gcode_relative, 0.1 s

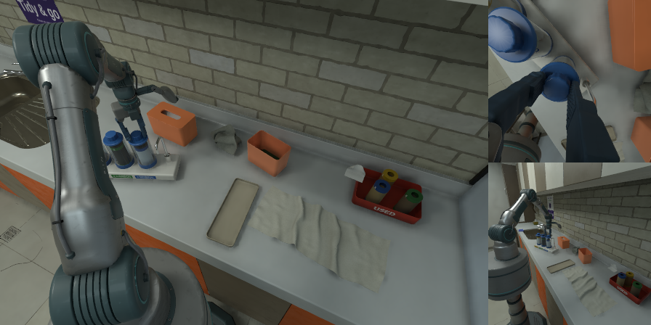R 470 453 211, 0 0 -100, 86 -51 0, 40. Base. Camera 49 -263 901, 56 33 -76, 53 -85 1

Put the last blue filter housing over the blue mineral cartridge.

G91 G1 X0.0 Y0.0 Z0.0 A0.0 B0.0 C-0.1 S55.4
